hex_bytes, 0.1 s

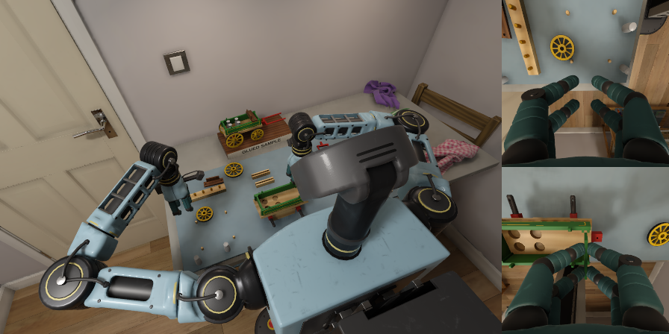R 116 676 541, 4 100 -6, 94 -2 34, 0, tips 19 -5 130, 19 7 130, -19 7 131, -19 -6 130. L -265 644 439, 0 100 0, 31 0 -95, 15, tips 19 15 131, 19 -16 131, -19 -16 131, -19 16 131. Base. Camera 1629, -6 74 67, 100 8 0

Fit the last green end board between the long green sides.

800800806800800800FFF800800800800800800800800800800800800800800800800800800DDA800800800800800800800800800800800800800800800
